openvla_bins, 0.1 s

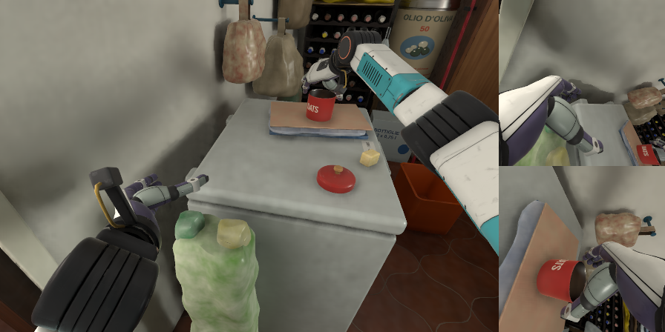R 229 -230 785, 37 33 87, -81 -35 48, 93, tips 15 -10 122, 22 103 119, 4 105 123, -13 105 120, -28 101 99. L -125 25 419, 48 -37 79, 85 -4 -53, 93, tips 15 10 122, 21 -103 119, 4 -105 123, -13 -106 119, -28 -101 98. Camera 394, 0 -81 -59

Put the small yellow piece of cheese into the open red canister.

130 126 114 127 131 131 255 128 128 128 128 128 128 128 128 128 128 128 128 128 128 128 128 128 128 128 128 128 255 128 128 128 128 128 128 128 128 128 128 128 128 128 128 128
